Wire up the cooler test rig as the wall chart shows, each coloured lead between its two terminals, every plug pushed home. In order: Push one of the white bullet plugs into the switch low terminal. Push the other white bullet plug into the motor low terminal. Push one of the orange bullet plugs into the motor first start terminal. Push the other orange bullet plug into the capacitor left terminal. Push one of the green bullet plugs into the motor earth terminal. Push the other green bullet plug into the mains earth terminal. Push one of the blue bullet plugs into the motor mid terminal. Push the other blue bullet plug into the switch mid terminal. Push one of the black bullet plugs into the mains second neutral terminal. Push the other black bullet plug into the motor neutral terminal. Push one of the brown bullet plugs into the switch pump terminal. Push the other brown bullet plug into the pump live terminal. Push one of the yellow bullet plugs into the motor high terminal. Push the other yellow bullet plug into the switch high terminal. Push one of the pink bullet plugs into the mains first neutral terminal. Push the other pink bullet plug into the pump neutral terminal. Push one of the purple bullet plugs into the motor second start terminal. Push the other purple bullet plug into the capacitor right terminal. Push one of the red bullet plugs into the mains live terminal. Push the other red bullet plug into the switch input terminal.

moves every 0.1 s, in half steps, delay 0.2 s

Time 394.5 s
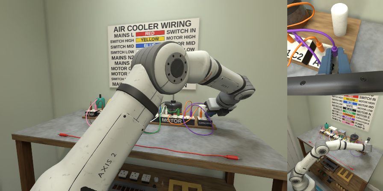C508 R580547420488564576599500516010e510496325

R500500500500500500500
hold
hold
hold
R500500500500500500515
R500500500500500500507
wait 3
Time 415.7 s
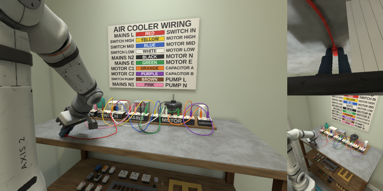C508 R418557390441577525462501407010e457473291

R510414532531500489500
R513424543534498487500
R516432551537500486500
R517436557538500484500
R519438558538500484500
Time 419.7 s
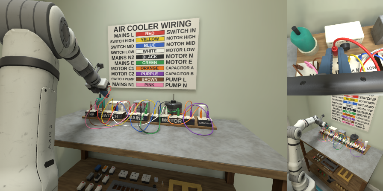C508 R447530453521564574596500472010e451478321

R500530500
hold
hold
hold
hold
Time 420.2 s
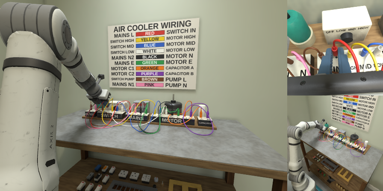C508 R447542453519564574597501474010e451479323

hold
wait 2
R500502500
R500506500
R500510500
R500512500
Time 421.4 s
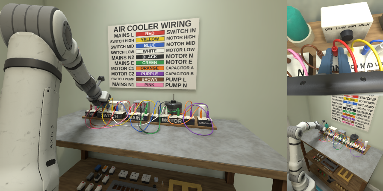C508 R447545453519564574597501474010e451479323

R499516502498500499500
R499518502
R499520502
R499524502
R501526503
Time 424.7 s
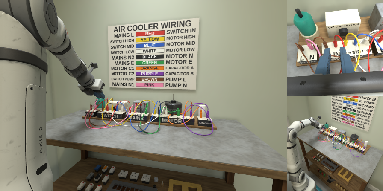C508 R443526439520564574597500474022e453475308

R490434472
R494446477
R497464485
R497484494
hold
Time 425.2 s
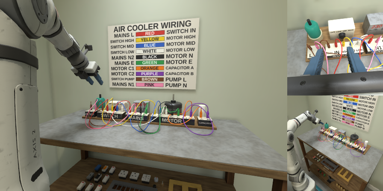C508 R441508431520564574597500474045e454474300

hold
hold
hold
hold
hold
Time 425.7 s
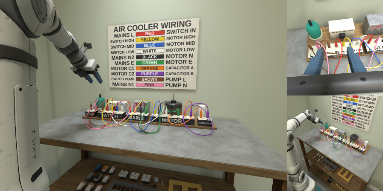C508 R440507431520564574597500474045e454474299

hold
hold
hold
hold
hold
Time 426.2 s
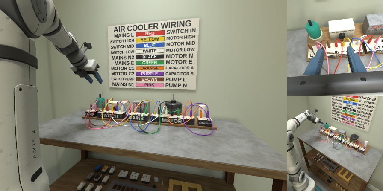C508 R441507431520564574597500474045e454474299

done
